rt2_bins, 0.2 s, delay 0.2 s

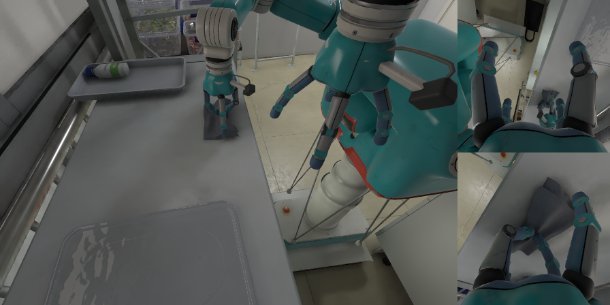R 495 -52 951, 0 0 -100, 100 -2 0, 0, tips 0 -7 120, 76 0 121, 0 6 119, -76 0 121. L 361 198 1116, 0 -1 -100, 50 86 -1, 126, tips 0 73 123, 73 0 123, 0 -73 123, -73 0 123. Camera 523 410 1328, -6 -64 -77, -99 12 -2

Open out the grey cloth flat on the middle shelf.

0 133 128 135 128 128 128 254 128 128 128 128 128 128 128 128 128 128 128 128 128 128 128 128 128 128 0 128 128 128 128 128 128 128 128 128 128 128 128
